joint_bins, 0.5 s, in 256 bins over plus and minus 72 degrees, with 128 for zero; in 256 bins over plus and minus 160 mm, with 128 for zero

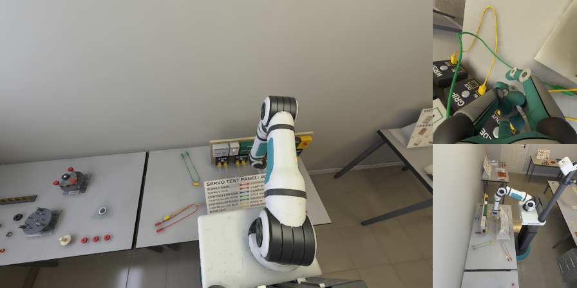R joints 14 70 106 -103 33 28, 473 -244 883, 5 -57 -82, 52 72 -46, 24, tips 0 33 87, 16 -5 147, -5 -10 125, -10 13 147, 18 6 101. Torso joints 937. Base. Camera 16 174 1875, 59 -9 -80, -14 -99 0

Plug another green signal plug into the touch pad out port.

131 133 123 124 127 129 46 128 128 128 128 128 128 128 128 128 128 128 128 128 128 128 128 128 128 128
